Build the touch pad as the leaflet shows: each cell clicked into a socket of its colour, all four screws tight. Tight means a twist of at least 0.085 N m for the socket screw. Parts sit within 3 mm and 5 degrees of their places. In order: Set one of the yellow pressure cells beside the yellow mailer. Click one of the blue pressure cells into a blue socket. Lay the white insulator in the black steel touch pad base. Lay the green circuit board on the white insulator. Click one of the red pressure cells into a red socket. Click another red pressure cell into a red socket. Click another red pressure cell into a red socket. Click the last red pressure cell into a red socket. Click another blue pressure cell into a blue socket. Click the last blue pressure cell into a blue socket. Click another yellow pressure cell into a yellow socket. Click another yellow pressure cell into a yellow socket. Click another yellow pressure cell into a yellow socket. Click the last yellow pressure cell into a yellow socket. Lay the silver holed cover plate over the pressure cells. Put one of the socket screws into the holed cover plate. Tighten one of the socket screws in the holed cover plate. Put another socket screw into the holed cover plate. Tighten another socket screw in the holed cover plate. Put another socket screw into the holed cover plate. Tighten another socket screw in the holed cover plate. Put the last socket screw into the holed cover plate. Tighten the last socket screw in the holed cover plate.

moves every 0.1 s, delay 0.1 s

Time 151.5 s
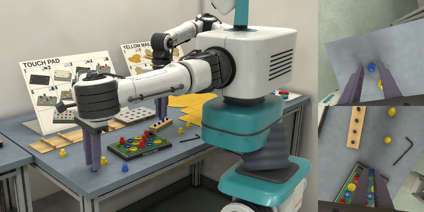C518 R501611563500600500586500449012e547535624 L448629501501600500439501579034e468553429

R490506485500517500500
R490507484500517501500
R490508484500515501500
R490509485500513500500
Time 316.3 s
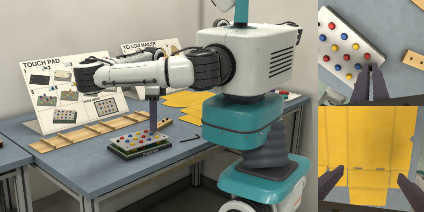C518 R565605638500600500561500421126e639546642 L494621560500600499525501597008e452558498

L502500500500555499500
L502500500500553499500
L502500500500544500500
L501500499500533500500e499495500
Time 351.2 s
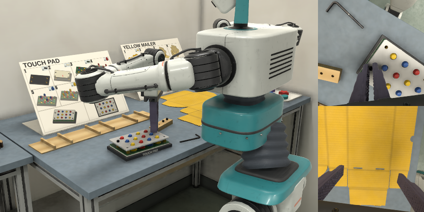C518 R565605638500600500561500421126e639547642 L496623559500600501473501404009e453564498

L500500500500549500500
L500500500500554500500
L500500500500555500500e499493500
L500500500500555500505
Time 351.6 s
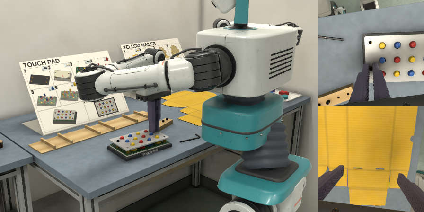C518 R565605638500600500561500421126e639547642 L496623558501600500415501448010e453562498

L500500500500552500500
L500500500500539500500
L500500500500526500500
L500500500500520500500
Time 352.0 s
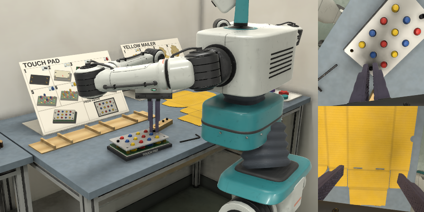C518 R565605638500600500561500421126e639546642 L495623558501600500401501512009e452561498

L500500500500518500500
L500500500500518500500
L500500500500518500500
L500500500500518500500
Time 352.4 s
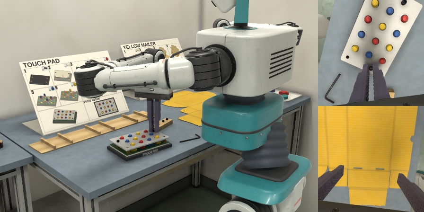C518 R565605638500600500561500421126e639546642 L495623558501600500408501539010e452561498

L500500500500518500500
L501500500500518500500
L501500500500518500500e499495500
L501500500500518500500
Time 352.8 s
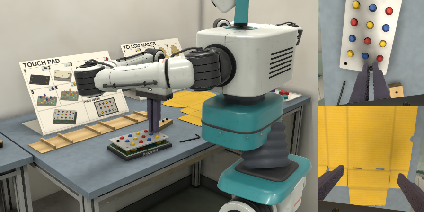C518 R565605638500600500561500421126e639547642 L494623559501600499422501563009e452560498

L501500500500520499500
L501500499500533499500
L500500499500547500500
L500500499500553500500
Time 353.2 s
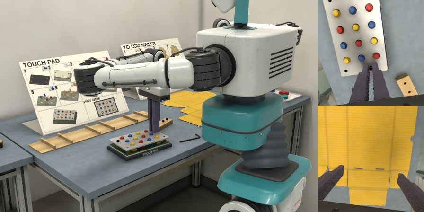C518 R565605638500600500561500421126e639547642 L494623559501600499455501589009e452559498

L501500499500552500500
L501500499500540500500
L500500499500526500500
L500500500500519500500
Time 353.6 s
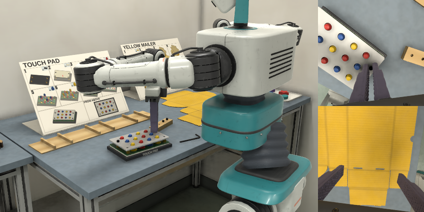C518 R565605638500600500561500421126e639547642 L494623560500600499516501599009e452558498

L500500500500518500500
L500500500500518500500e499496499
L499500500500521500500
L499500500500533500500
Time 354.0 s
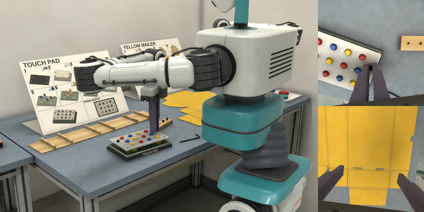C518 R565605638500600500561500421126e639546642 L494623560500600499544501590009e452557498

L500500500500544500500
L500500500500535500500
L500500500500519500500
L500500500500511500500
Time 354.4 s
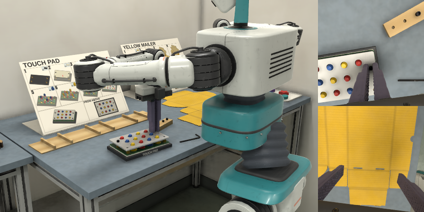C518 R565605638500600500561500421126e639546642 L495623560500600499584501554010e452557498

L500500500500510500500
L500500500500510500500
L500500500500509500515
L500500500500505500506
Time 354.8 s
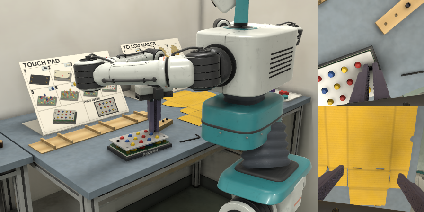C518 R565605638500600500561500421126e639546642 L495623560499600499591501540009e452557498

L500500500500502500500
hold
L500500500500498500500
L500500500500487500500
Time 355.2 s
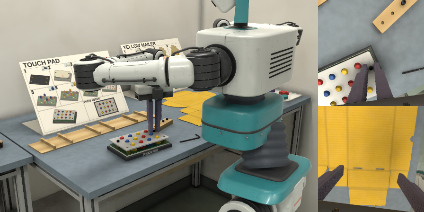C518 R565605638500600500561500421126e639546642 L495623560499600499593501537015e452557498

L500500500500474500500
L500500500500460500500e500500500
L500500500500451500500
L500500500500447500500
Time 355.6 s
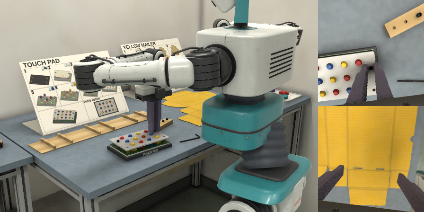C518 R565605638500600500561500421126e639547642 L495623560500600499566501575015e452557498

L500500500500445500500
L500500500500445500500e500501500
L500500500500446500500
L500500500500446500500
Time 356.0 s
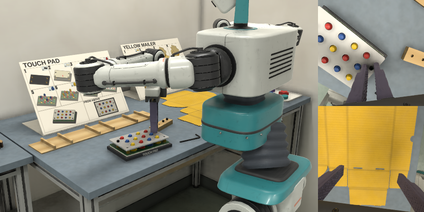C518 R565605638500600500561500421126e639547642 L494623559500600499489501599015e452558498

L500501500499445500500
L500500500499445500500
L500500500500446500500
L500500500500446500500e500501500
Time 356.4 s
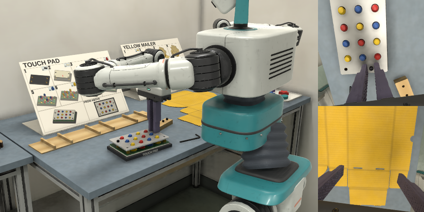C518 R565605638500600500561500421126e639547642 L494623559501600499419501559015e452561498

L500500500500445500500
L501500501500445500500
L501500500500446500500
L500500500499446500500
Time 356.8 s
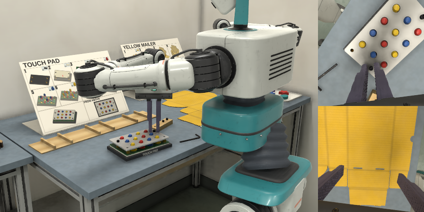C518 R565605638500600500561500421126e639547642 L496623558501600501402501481015e452562498

L500500500500445499500
L500500500500445500500
L500500499499447500500e501502500
L500500500500456500500
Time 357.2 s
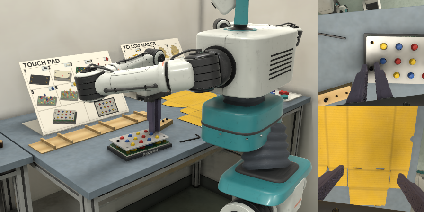C518 R565605638500600500561500421126e639547642 L496623559501600501448501415015e453564498

L499501500500467500500
L500501500500482500500
hold
hold
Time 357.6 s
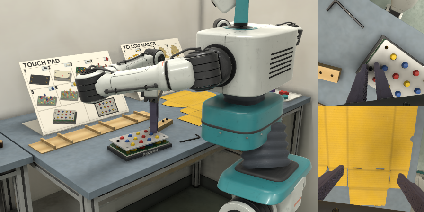C518 R565605638500600500561500421126e639547642 L496623559500600501486501401015e453565498

hold
L500500500500500500485
hold
hold
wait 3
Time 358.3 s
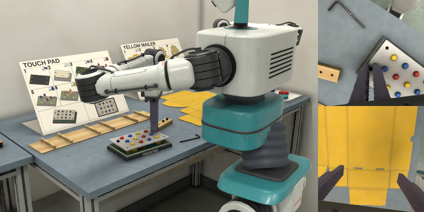C518 R565605638500600500561500421126e639547642 L496623559500600501486501401009e453565498

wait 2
L500500500500503500500
L499500500500507500500
L499500500500510500500
L499500500500512500500
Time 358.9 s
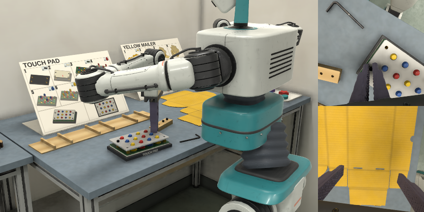C518 R565605638500600500561500421126e639547642 L496623559500600501479501402009e453565498

L500500500500512500500
L500500500500511500500
L500500500500512500500
L500500500500512500500
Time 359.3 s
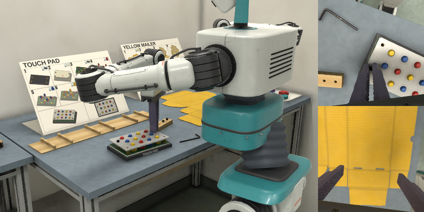C518 R565605638500600500561500421126e639547642 L496623559501600501465501406008e453565498

L500500500500510500500
L501500500500507500500
L501500500500504500500
L501500500500504500500
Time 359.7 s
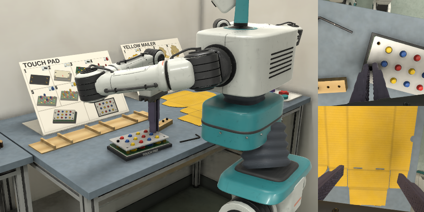C518 R565605638500600500561500421126e639547642 L496623559501600501451501413008e453564498

L501500500500504500500
L501500500500504500500
L501500500500504500500
L501500500500504499500
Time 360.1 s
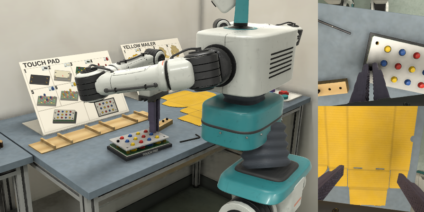C518 R565605638500600500561500421126e639547642 L496623559500600501446501416008e453564498

L501500500500505499500
L501500500500504500500
L500500500500504500500
L500500500500504500500
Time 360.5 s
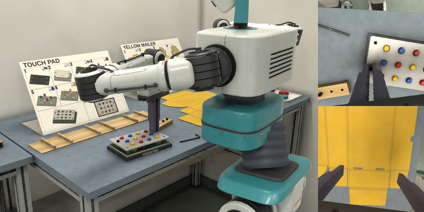C518 R565605638500600500561500421126e639546642 L496623559500600501442501419008e453564498

L500500500500506500500
L500500500500509500500
L500500500500510500500
L500500500500507500500
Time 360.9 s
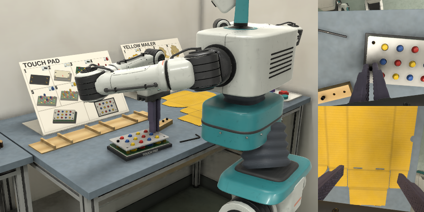C518 R565605638500600500561500421126e639547642 L496623559501600500433501425009e453564498

L500500500500505500500
L500499500500504500500
L500499500500504500500
L500499500500504500500
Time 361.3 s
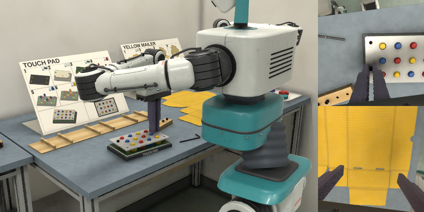C518 R565605638500600500561500421126e639547642 L496623558501600500428501430009e453564498

L500499501500503500500
hold
hold
hold
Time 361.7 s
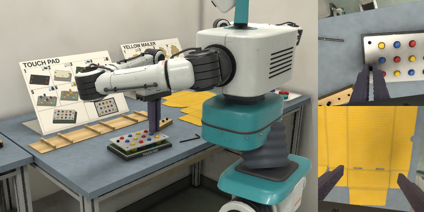C518 R565605638500600500561500421126e639547642 L496623558501600500426501433009e453564498

hold
hold
hold
hold
hold
hold
hold
hold
hold
hold
hold
hold
L500499500
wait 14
L500499500500504500500
L500499500500510500500
L500499500500514500500
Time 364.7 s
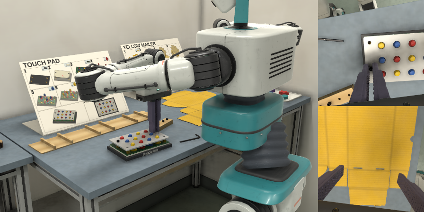C518 R565605638500600500561500421126e639547642 L496623558501600500425501434009e453564498

L500499500500513500500
L500499500500510500500
L500499500500507500500
L500499500501505500500
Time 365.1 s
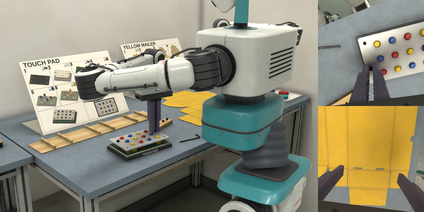C518 R565605638500600500561500421126e639547642 L496623558501600500414501450009e453563498

L500500500501505500500
L500500500500505500500
L500500500499505500500
L500500500500506500500
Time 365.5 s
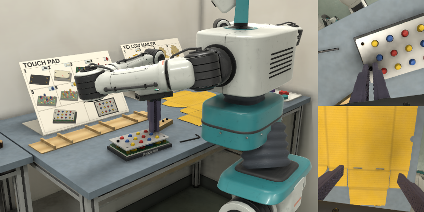C518 R565605638500600500561500421126e639546642 L496623558501600500410501456009e453563498

L500500500500506500500
L500500500500508500500
L500500500500511500500
L500500500500514500500
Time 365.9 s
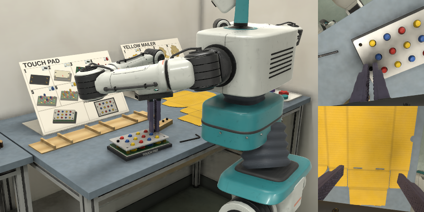C518 R565605638500600500561500421126e639546642 L495623558501600500406501466009e453563498

L500500500500515500500
L500500500500516500500
L500500500500516500500
L500500500500515500500
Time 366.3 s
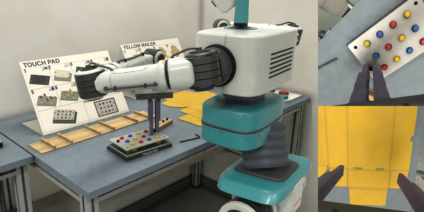C518 R565605638500600500561500421126e639547642 L495623558501600500401501489009e453563498

L500500501500515500500
L500500501500515500500
L500500500501515500500
L500500500501515500500
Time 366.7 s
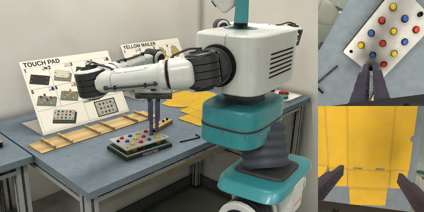C518 R565605638500600500561500421126e639547642 L495623558501600500401501512009e453562498

L500500500500516500500
L500500500500512500500
L500500500500506500500
hold
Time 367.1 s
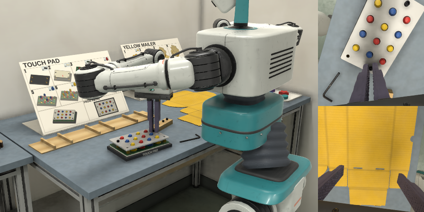C518 R565605638500600500561500421126e639547642 L495623558501600500404501529009e452562498

hold
L500500500500503500500
L500500500500516500500
L500500500500529500500
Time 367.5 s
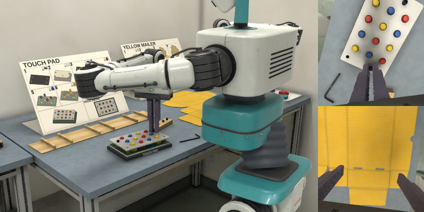C518 R565605638500600500561500421126e639547642 L495623559501600500406501535009e452562498

L500500500500535500500
L500500500500537500500
L500500500500537500500
L500500500500537500500
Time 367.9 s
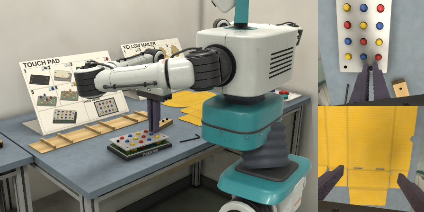C518 R565605638500600500561500421126e639546642 L494623559501600499437501578009e452561498

L500500501500537500500
L500500501501537500500
L500500501501537500500
L500500501501537500500
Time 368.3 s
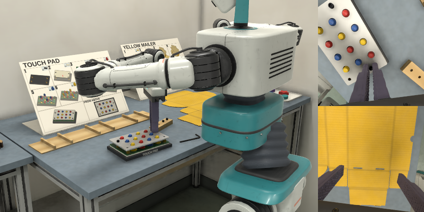C518 R565605638500600500561500421126e639547642 L494623559501600499488501599009e452560498

L500500501500537500500
L500500500500537500500
L500500500501537500500
L500500500501537500500
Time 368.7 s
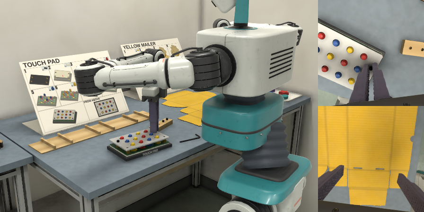C518 R565605638500600500561500421126e639547642 L494623560500600499542501591009e452559498

L500500501501534500500
L500500500500521500500
L500500500500508500500
hold
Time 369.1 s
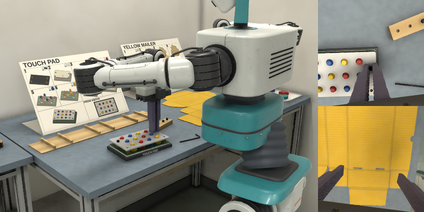C518 R565605638500600500561500421126e639547642 L495623560500600499574501567009e452559498

hold
L501500500500500500514e503520500
L501500500500500500507e504526500
hold
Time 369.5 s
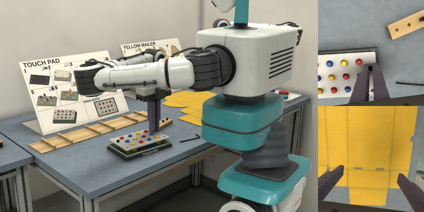C518 R565605638500600500561500421126e639547642 L495623560500600499574501567009e453565498

hold
L500500500
hold
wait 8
L500500500500489500500
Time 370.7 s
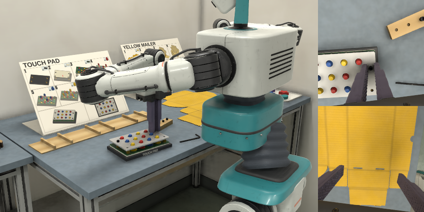C518 R565605638500600500561500421126e639547642 L495623560500600499574501567016e453565498

L500500500500475500500
L500500500500463500500
L500500500500455500500
L500499500500451500500
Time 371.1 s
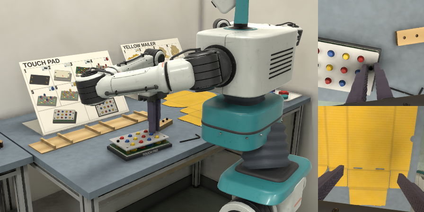C518 R565605638500600500561500421126e639547642 L494623560500600499548501588016e453567498

L500499500500450500500
L500500500499450500500e501501501
L500500500499450500500e498492501
L500500501500450500500
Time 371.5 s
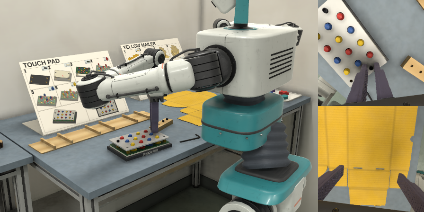C518 R565604638500600500561500421126e639547642 L494623559501600499466501594016e454567498

L499500500500450500500
L500500500500450500500
L500500500500450500500e501503500
L501500500500450500500e500499500
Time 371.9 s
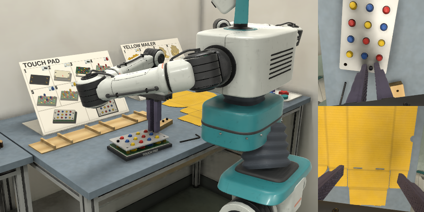C518 R565605638500600500561500421126e639547642 L494623559501600500415501553016e454569498

L500500500499450500500e498492500
L500500500499450499500
L500501500500450500500
L500501499500450500500e500504499
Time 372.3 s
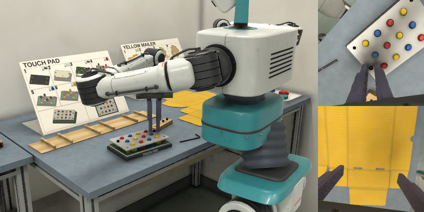C518 R565605638500600500561500421126e639546642 L495623559501600500405501470016e454568498

L500500500500450500500
L500500500500450500500e500501500
L500500500500452500500e498492499
L500500500500460500500
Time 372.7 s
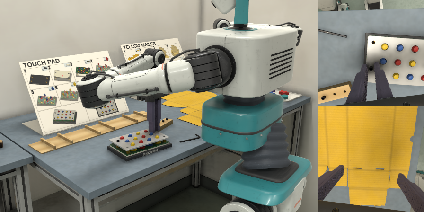C518 R565605638500600500561500421126e639547642 L496623559500600501443501418016e454569498

L500499500500470500500
L500500500500483499500
L500500500
hold
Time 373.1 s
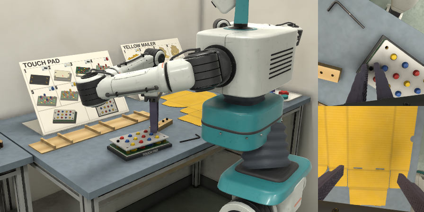C518 R565605638500600500561500421126e639547642 L496623559500600501486501401016e454568498

hold
L500500500500500500484
hold
hold
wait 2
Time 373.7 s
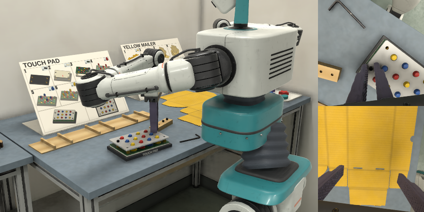C518 R565605638500600500561500421126e639547642 L496623559501600501487501401011e454568498

hold
L500500500500507500500
L500500500500519500500
L500500500500533500500
